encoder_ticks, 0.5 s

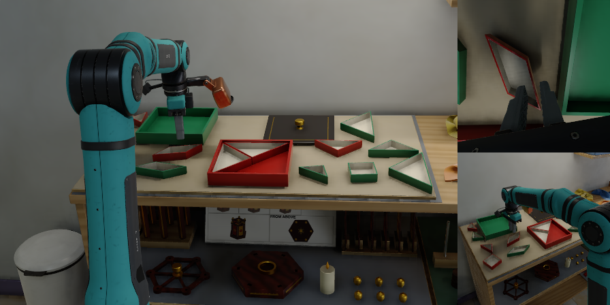R joints -19 11 96 0 73 81, 720 228 874, 0 0 -100, 88 48 0, 18. Camera -607 -612 1556, 80 42 -43, 43 -90 -6
1830,2171,3139,2045,2881,2965,18

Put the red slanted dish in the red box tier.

1830,2171,3148,2048,2869,2965,18
